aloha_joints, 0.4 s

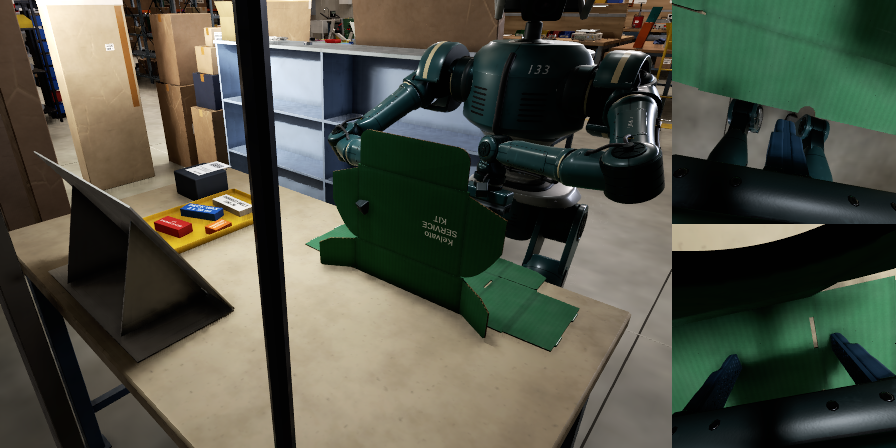R joints 58 24 -71 96 -127 93 -117, 472 -73 16, 16 0 -99, 3 -100 0, 104. L joints 77 20 -105 132 -120 87 -63, 261 34 28, 14 -2 -99, 3 -100 2, 0. Torso joints 369. Base. Camera 1195 443 527, -66 -61 -43, -67 74 -1
[1.339, 0.349, -1.831, 2.299, -2.100, 1.512, -1.101, 0.00, 1.007, 0.421, -1.240, 1.676, -2.211, 1.620, -2.048, 0.95, 0.369, 0.000, 0.000, 0.000]

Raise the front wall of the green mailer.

[1.288, 0.308, -1.955, 2.277, -2.332, 1.532, -1.024, 0.00, 0.993, 0.417, -1.256, 1.655, -2.222, 1.607, -2.049, 0.95, 0.368, 0.000, 0.000, 0.000]
